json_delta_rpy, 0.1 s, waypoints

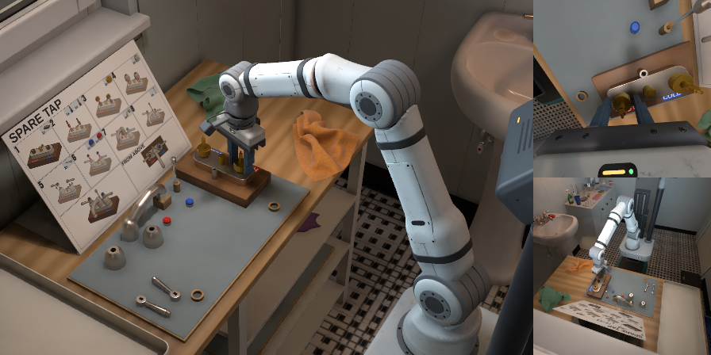R 602 -93 87, 1 0 -100, 97 -25 1, 39. Base. Camera -123 968 1215, 39 -63 -67, -84 -54 1

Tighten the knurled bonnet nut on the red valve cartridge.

{"arm": {"position": {"x": 0.4, "y": 0.0, "z": 0.0}, "rotation": {"roll": -0.1, "pitch": -0.1, "yaw": 16.8}}, "base": {"forward": -0.1, "left": 0.0, "turn_left": 0.0}}
